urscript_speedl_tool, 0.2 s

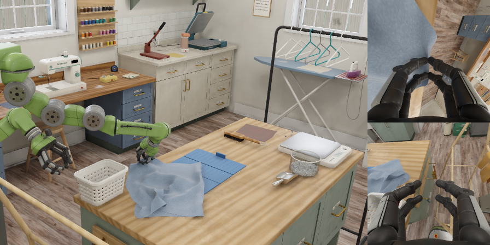R -422 762 1451, 72 64 -28, -47 14 -87, 28, tips 19 -22 146, 18 22 147, -18 22 147, -18 -22 147. L -164 954 1937, -37 80 47, -70 -57 43, 0, tips 20 4 147, 18 -9 147, -18 -7 147, -18 3 147. Camera 1924, 2 36 93, 100 -5 0

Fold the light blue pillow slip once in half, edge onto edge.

speedl(in_tool([0.000, 0.002, -0.001, 0.00, 0.00, 0.00]), a=5) # right
rq_move(198) # right
set_thumb([0.000, 0.000, 0.000]) # right
set_index([0.000, 0.000, 0.000]) # right
set_middle([0.000, 0.000, 0.000]) # right
set_ring([0.000, 0.000, 0.000]) # right
speedl(in_tool([-0.004, -0.017, -0.023, 0.32, 0.13, 0.00]), a=5) # left
rq_move(255) # left
set_thumb([0.000, 0.000, 0.000]) # left
set_index([0.000, 0.000, 0.000]) # left
set_middle([0.000, 0.000, 0.000]) # left
set_ring([0.000, 0.000, 0.000]) # left
